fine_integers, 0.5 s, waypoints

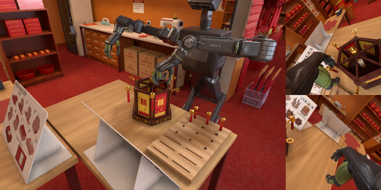R 462 -397 266, 1 1 -100, 100 -1 1, 53, tips 15 13 124, 24 80 125, 6 81 125, -10 41 66, -22 39 60. L 512 47 234, 1 0 -100, -71 70 -1, 37, tips 15 -20 124, 23 -73 125, 6 -73 126, -10 -40 65, -22 -40 59. Base. Camera 1169 531 626, -63 -59 -50, -68 73 0
46167,-39676,26568,-22313,-22104,-297,5255,1461,1290,12382,2405,8030,12513,617,8059,12508,-1023,4070,6598,-2154,3901,5964,51204,4742,23358,-12071,28920,-85,3748,1491,-2033,12390,2337,-7262,12538,645,-7298,12555,-988,-4040,6521,-2187,-3981,5869,0,0,0

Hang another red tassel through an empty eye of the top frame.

46145,-39650,26575,-22320,-22106,-282,5280,1467,1302,12385,2393,8074,12518,617,8065,12503,-1026,4072,6575,-2076,3914,5906,43526,15819,20454,-8962,30050,72,3754,1503,-2039,12392,2332,-7256,12540,648,-7293,12559,-989,-4043,6598,-2087,-3881,5969,3,-9,-1
